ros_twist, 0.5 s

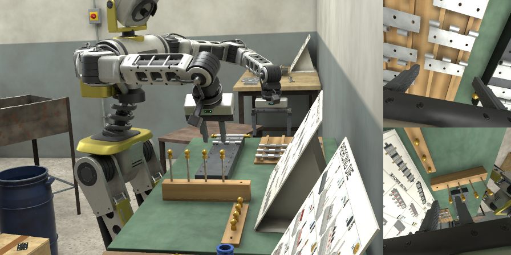R 511 -342 205, -16 50 -85, -96 -29 0, 33. L 430 284 68, -1 0 -100, -96 -29 1, 110. Base. Camera 1067 -1470 511, -47 86 -22, 88 47 -5

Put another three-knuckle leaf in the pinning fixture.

right_twist: {linear: {x: 0.000, y: 0.000, z: 0.000}, angular: {x: 0.00, y: 0.00, z: 0.00}}
right_gripper: {position: 0.033}
left_twist: {linear: {x: 0.008, y: 0.005, z: -0.070}, angular: {x: 0.00, y: 0.00, z: 0.00}}
left_gripper: {position: 0.110}
cmd_vel: {linear: {x: 0.000, y: 0.000}, angular: {z: 0.000}}
